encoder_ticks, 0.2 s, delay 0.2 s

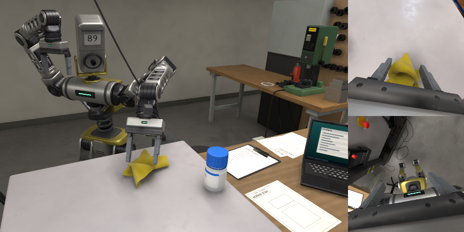R joints 156 8 -103 76 -26 105 -111, 279 6 229, 0 0 -100, 0 -100 0, 110. L joints -24 132 7 71 -49 48 3, 551 531 65, 57 13 -81, 21 -98 0, 70. Torso joints 442. Camera 1148 834 473, -88 -30 -37, -33 94 2
3827,2144,879,2916,1755,3240,786,110,1771,3550,2127,2852,1495,2593,2084,70,442

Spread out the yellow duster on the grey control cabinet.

3827,2144,879,2916,1755,3240,786,110,1646,3554,2179,2780,1521,2554,2056,67,442
